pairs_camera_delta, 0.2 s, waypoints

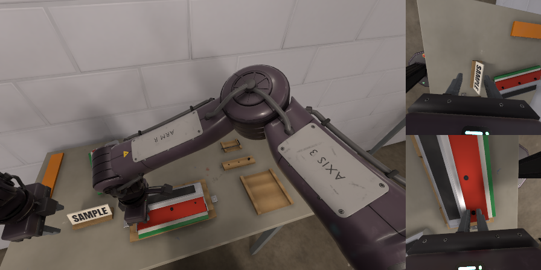R -179 248 558, 0 70 72, 17 71 -68, 14. L -396 227 480, -5 58 81, -28 -79 55, 50. Base. Camera 628, 0 -70 -72

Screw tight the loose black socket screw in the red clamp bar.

R: position x=+0 y=+0 z=+0 rotation rx=+0.0 ry=-18.8 rz=-19.4 | L: position x=+0 y=+0 z=+0 | base forward=+0 left=+0 turn_left=+0.0
